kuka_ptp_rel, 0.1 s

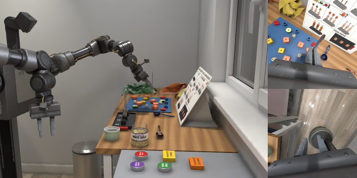R joints 125 41 -115 134 -72 18 45, 400 -268 102, 0 0 -100, -71 -71 0, 32. L joints 121 50 -118 98 -74 -20 -14, 636 475 162, 55 34 -76, 53 -85 0, 4. Torso joints 656. Base. Camera 1056 -1172 511, -30 93 -21, 95 31 0

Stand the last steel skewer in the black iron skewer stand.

R: PTP_REL {A1 -0.15, A2 -0.10, A3 -0.03, A4 -0.02, A5 0.04, A6 -0.15, A7 0.07}
L: PTP_REL {A1 0.27, A2 -2.49, A3 0.28, A4 1.16, A5 -0.62, A6 0.65, A7 2.35}
L: GRIP(0.0)
SET_torso({t1 1.0})
